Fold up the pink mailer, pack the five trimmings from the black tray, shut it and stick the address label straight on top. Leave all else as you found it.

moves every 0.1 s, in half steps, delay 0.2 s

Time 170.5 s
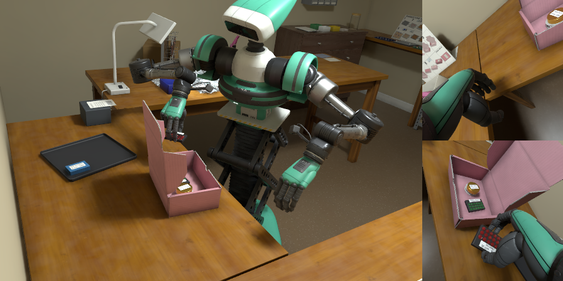C527 R488645543500600500463500407045t515516624i523576625m506576625r490542556l478542551e439616627 L570649460501600500579499561047t515484625i521422626m504422625r487422622l473420609e646619533

R534498406500530500500
R524498407500530500500
R514500417500532500500
R503502430498534500500
R488508444498534500500e538490456
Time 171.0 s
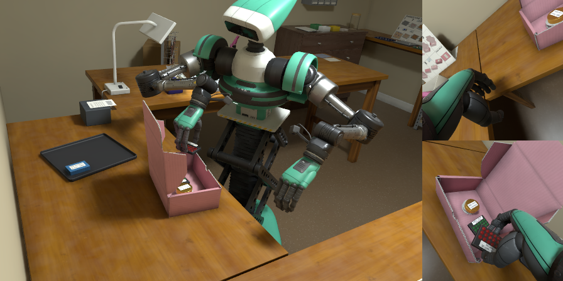C527 R497645520500600501437501422045t515516624i523575625m506576625r490542556l478542551e453617598 L570649460501600500579499561047t515484625i521422626m504422625r487422622l473420609e646619533

R476514457500536500500
R471522469500538500500
R473536477498530500500
R477548483
R481554489
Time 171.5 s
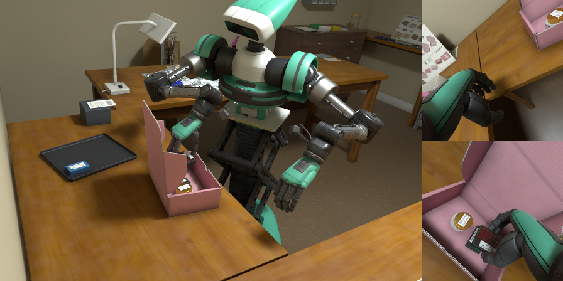C527 R491650509501600501416501446045t515516624i523575625m506576625r490542556l478542551e462618590 L570649460501600500579499561047t515484625i521422626m504422625r487422622l473420609e646619533

R486554495
R490548498500500500500
R496542500
R500528502e498506502
R502512502
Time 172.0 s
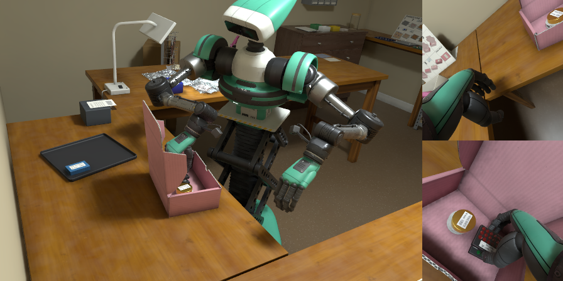C527 R488663508500600501415501447045t515516624i523575625m506576625r490542556l478542551e462623592 L570649460501600500579499561047t515484625i521422626m504422625r487422622l473420609e646619533

R500502500
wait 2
R500500500t501509499i500495500m500496499
R500498500t500501500i500500501m500499500
Rt500499500i500501500m500501500
R500498500t500499500i500502500m500502500
R500496500t500498500i500502499m500502500
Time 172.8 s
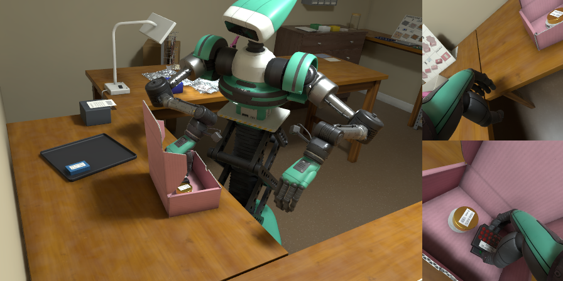C527 R488665508500600500415500447047t515514625i524577626m506576625r490542556l478542551e462623592 L570649460501600500579499561047t515484625i521422626m504422625r487422622l473420609e646619533

R500490500t500498500i500503500m500503500
R506456504t500494500i500507500m500507500r500500503l501498502
R516424507t500495500r500499504l500499503
R527420511500496500500t500497500m500505500r500497505l501498506
R531436517500490500500i500502500r500499506l500499504
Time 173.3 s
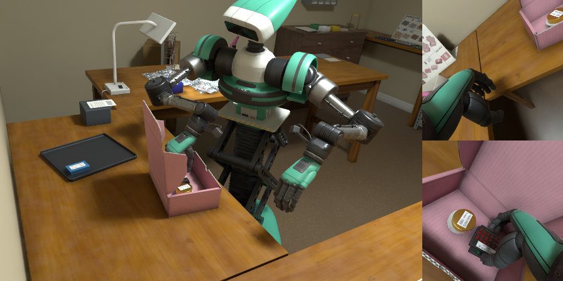C527 R490656508500600500415500447059t515509625i524583626m506583625r490542559l478541553e462620591 L570649460501600500579499561047t515484625i521422626m504422625r487422622l473420609e646619533

R529456523500478502500e486480505
R525470529500468500500r500501503l500500502
R516482539502464500500r500500502
R506492550502464500500l500500502
R497496562500466500500
